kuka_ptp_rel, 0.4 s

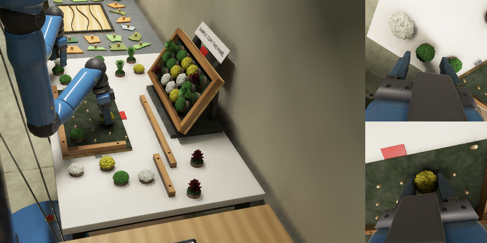R joints -50 -1 107 -8 -100 48, 341 50 49, 17 0 -99, 0 -100 0, 53. L joints 70 0 111 0 -110 -39, 200 540 67, 0 0 -100, 50 -86 0, 72. Torso joints 735. Base. Camera 99 -1417 1027, 30 78 -55, 95 -31 8

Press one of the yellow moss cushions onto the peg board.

R: PTP_REL {A1 0.08, A2 -0.04, A3 -1.53, A4 0.06, A5 1.51, A6 0.13}
R: GRIP(39.2)
L: PTP_REL {A1 -0.11, A2 0.09, A3 -0.16, A4 -0.04, A5 0.03, A6 0.10}
